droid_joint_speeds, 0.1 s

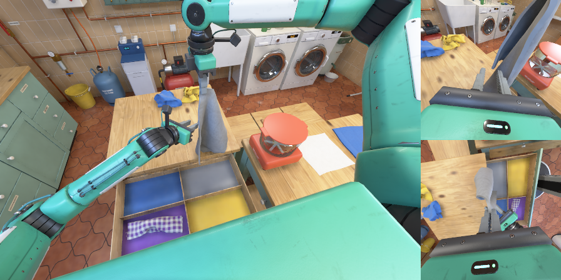R joints 116 32 -106 99 111 -85 151, 575 -127 1245, 0 0 -100, -100 -3 0, 3. L joints 45 25 -64 113 21 -49 34, 588 -77 1080, 62 -66 -42, -73 -68 0, 26. Torso joints 770. Base. Camera 129 -22 1555, 60 -17 -78, -28 -96 0

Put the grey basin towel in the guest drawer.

[0.00, 0.00, 0.00, 0.00, 0.00, 0.00, 0.00, 0.99, 0.24, 0.16, -0.17, -0.15, 0.59, 0.44, -0.40, 0.76, 0.000, 0.000, 0.000, 0.00]
